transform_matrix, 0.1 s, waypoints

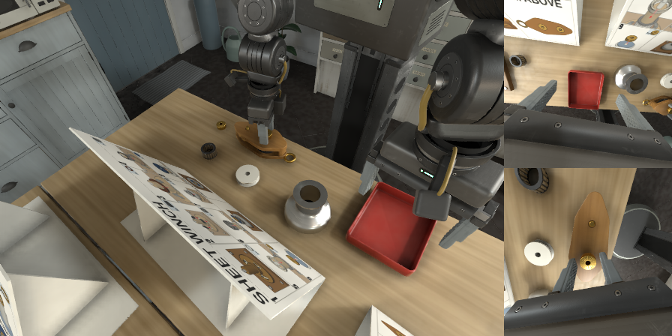R 449 18 60, 0 0 -100, -87 -49 0, 43. L 524 372 192, 0 0 -100, 0 -100 0, 110. Base. Camera 795 387 546, -39 -50 -78, -73 68 -8
right matrix: 0.491 -0.871 -0.002 0.449 -0.871 -0.491 -0.003 0.018 0.002 0.003 -1.000 0.060; gripper: 0.043
left matrix: 1.000 0.000 0.000 0.524 0.000 -1.000 -0.001 0.372 0.000 0.001 -1.000 0.192; gripper: 0.110
base: 0.000 0.000 0.000

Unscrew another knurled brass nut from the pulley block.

right matrix: -0.398 -0.917 -0.004 0.449 -0.917 0.398 0.002 0.017 0.000 0.004 -1.000 0.061
left matrix: 1.000 0.000 0.000 0.525 0.000 -1.000 0.000 0.372 0.000 0.000 -1.000 0.192
